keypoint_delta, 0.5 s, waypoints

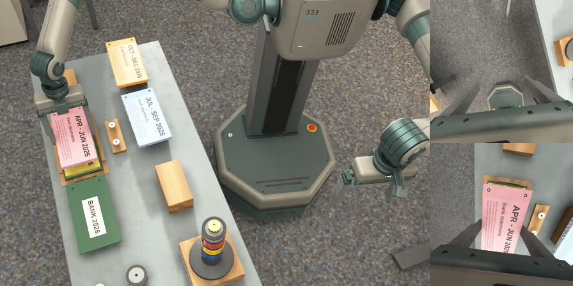R -395 1115 743, 6 98 -19, 94 1 35, 105. L 399 960 472, 0 100 0, -99 0 -12, 128. Base. Camera 1986, 3 84 54, 100 -4 0

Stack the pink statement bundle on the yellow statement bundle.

R500505500510500503491499496 L500500500500500500500501500 B500500500
